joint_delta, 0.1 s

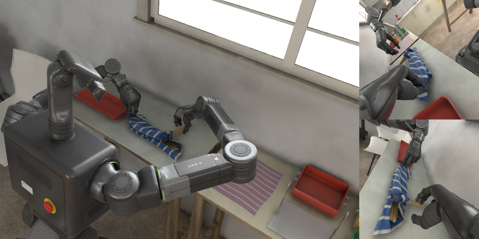R joints 109 41 -102 94 112 -45 -16, 543 -81 875, -4 9 -100, 45 89 6, 34, tips 15 22 125, 24 71 125, 6 71 125, -10 40 66, -21 39 59. L joints 65 39 -41 85 97 -91 -61, 519 184 825, 0 -7 -100, 10 99 -7, 0, tips 13 -45 124, 25 -51 126, 7 -54 127, -10 -43 56, -22 -42 51. Torso joints 183. Base. Camera -319 -608 1757, 65 41 -64, 58 -81 7

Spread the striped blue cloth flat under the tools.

R488479521471534460442499t500500500i500500500m500500500r500500500l500500500 Lt507461477i492523488m496524485r500500500l500500500 B500500500
